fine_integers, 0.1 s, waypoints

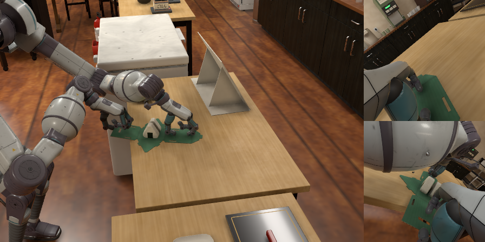R 563 51 777, 12 -1 -99, 99 -5 12, 22, tips 24 28 133, 25 87 135, 8 54 93. L 837 63 761, 4 0 -100, -100 -2 -4, 26, tips 24 -26 133, 25 -91 135, 8 -54 93. Base. Camera 1062 -1297 1674, -14 84 -52, 99 15 -3
56309,5050,77663,22087,20999,1256,2205,2404,2821,13345,2514,8692,13478,840,5441,9279,83724,6325,76080,-22295,21793,-461,2630,2394,-2583,13267,2465,-9073,13491,837,-5432,9260,0,0,0

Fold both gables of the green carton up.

56715,5134,79155,22120,20975,1212,2134,2415,2920,13271,2570,8654,13407,839,5445,9326,83729,6351,75517,-22212,21893,-351,2697,2394,-2483,13467,2492,-9021,13547,824,-5428,9288,-28,42,1
